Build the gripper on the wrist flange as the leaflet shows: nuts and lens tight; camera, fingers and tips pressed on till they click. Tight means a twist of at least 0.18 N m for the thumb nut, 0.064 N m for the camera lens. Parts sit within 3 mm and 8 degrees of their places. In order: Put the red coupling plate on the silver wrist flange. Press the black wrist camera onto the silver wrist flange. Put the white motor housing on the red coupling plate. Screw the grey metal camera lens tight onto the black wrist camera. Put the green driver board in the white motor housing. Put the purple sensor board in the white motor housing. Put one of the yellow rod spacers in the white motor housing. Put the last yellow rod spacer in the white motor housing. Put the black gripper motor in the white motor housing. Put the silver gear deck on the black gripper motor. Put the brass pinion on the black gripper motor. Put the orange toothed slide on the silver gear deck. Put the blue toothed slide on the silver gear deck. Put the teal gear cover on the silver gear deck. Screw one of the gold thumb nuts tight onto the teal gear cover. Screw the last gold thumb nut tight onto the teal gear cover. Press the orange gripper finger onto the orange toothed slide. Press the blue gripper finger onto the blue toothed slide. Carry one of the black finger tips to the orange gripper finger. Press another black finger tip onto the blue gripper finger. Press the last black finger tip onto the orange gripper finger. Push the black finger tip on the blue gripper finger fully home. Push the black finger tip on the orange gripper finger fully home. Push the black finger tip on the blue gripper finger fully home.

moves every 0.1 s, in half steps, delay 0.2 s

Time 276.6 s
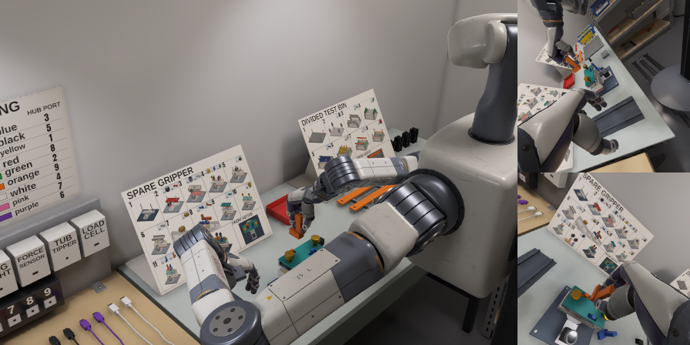C530 R530715557497600499428498569006t516531624i516557625m506545562r490543556l478542551e617687586 L492722497500600500434500425067t515494624i524412626m507412626r490460566l478461559e496661405

R500508500
R500516500
R500522500
R500522498
R500522498
R500522498t500522492
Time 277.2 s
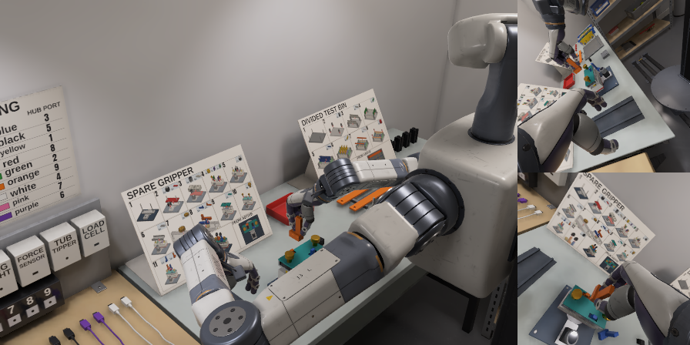C530 R529717557497600499428498569006t516531624i516557625m506545562r490543556l478542551e617688585 L492722497500600500434500425067t515494624i524412626m507412626r490460566l478461559e496661405

R500520500
R500520500
R500520500
R500522500
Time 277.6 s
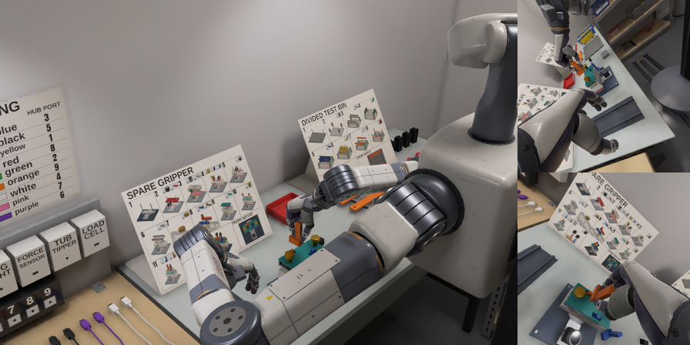C530 R529721557497600499428498569006t514531624i516557625m506545562r490543556l478542551e618689584 L492722497500600500434500425067t515494624i524412626m507412626r490460566l478461559e496661405

R500522498e504502500
R500520498
R500512500t504521493
hold
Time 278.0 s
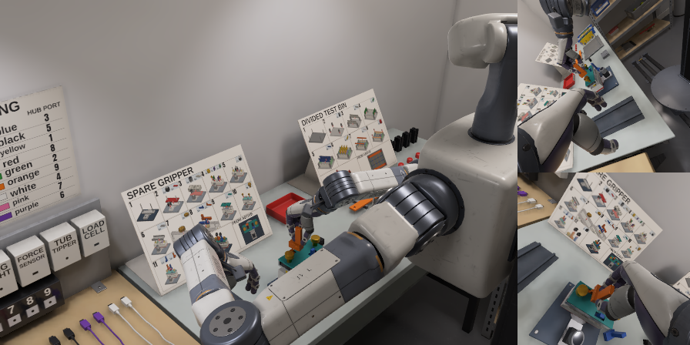C530 R529725556497600499428498569005t513531624i516557625m506545562r490543556l478542551e619691584 L492722497500600500434500425067t515494624i524412626m507412626r490460566l478461559e496661405

hold
hold
hold
hold
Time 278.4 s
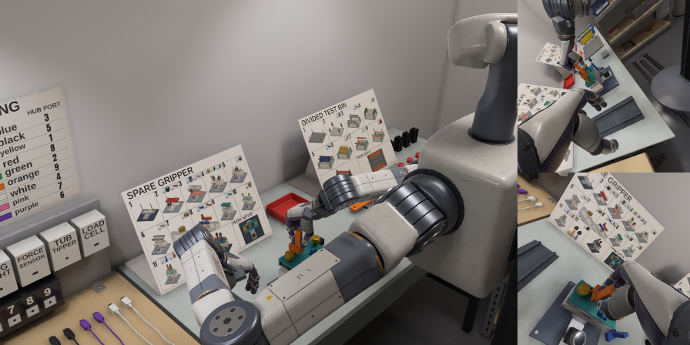C530 R529727556497600499428498569006t513530624i516557625m506545562r490543556l478542551e620691584 L492722497500600500434500425067t515494624i524412626m507412626r490460566l478461559e496661405

hold
R498500498498510504500
R496502496496518506500t505522492
R496506494494520506500
R498508496496514504500
R498508498
R500508500
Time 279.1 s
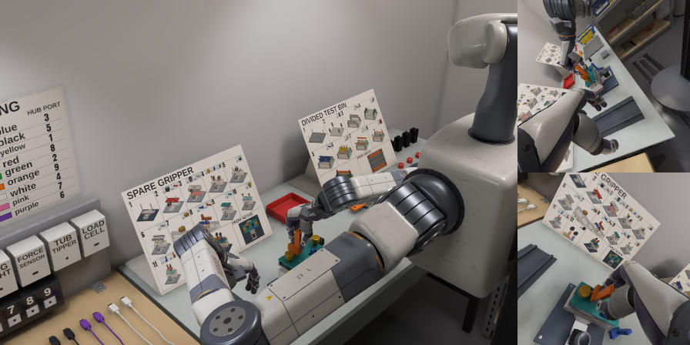C530 R529727556494600497434498575006t514530624i516557625m506545562r490543556l478542551e619693582 L492722497500600500434500425067t515494624i524412626m507412626r490460566l478461559e496661405

hold
hold
hold
hold
